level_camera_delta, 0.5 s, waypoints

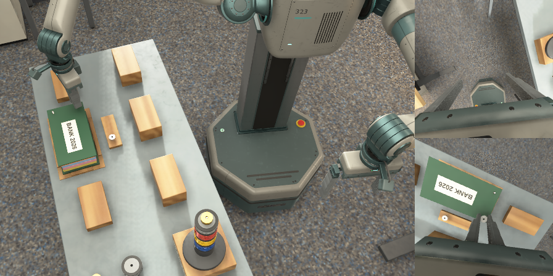R -391 1095 843, 0 100 0, -58 0 81, 19. L 399 960 472, 0 100 0, -99 0 -12, 128. Base. Camera 1986, 3 84 54, 100 -4 0

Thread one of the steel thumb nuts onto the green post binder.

R500504500500500500481 L500500500500500500500 B500500500
